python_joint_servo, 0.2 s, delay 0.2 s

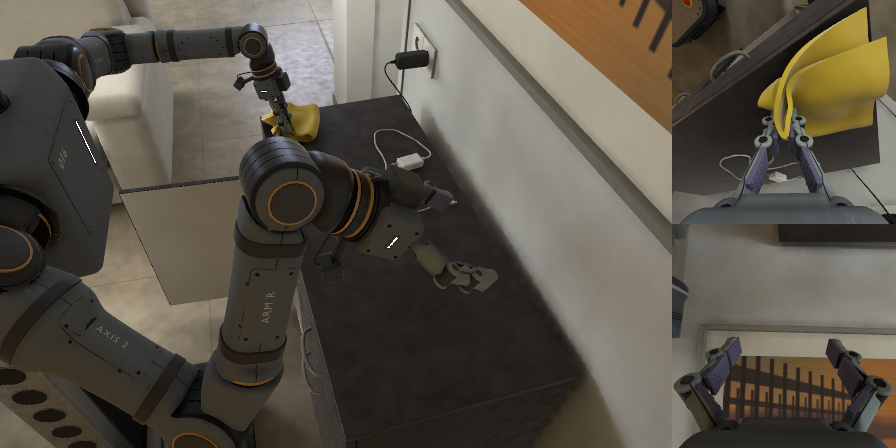R joints 47 29 118 30 -104 13, 598 -297 1265, 85 0 -53, -1 100 -1, 106. L joints -2 71 96 77 -75 -23, 476 462 914, 23 -13 -96, 48 88 0, 7. Torso joints 724. Camera 388 -619 1671, 13 67 -73, 98 -21 -1
right.servo_j([0.829, 0.505, 2.067, 0.516, -1.820, 0.233])
right.gripper.move(0.106)
left.servo_j([-0.041, 1.232, 1.684, 1.336, -1.315, -0.403])
left.gripper.move(0.007)
torso.move(0.724)

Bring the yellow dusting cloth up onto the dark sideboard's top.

right.servo_j([0.830, 0.502, 2.066, 0.513, -1.821, 0.231])
left.servo_j([-0.183, 1.380, 1.774, 1.365, -1.198, -0.079])
left.gripper.move(0.004)
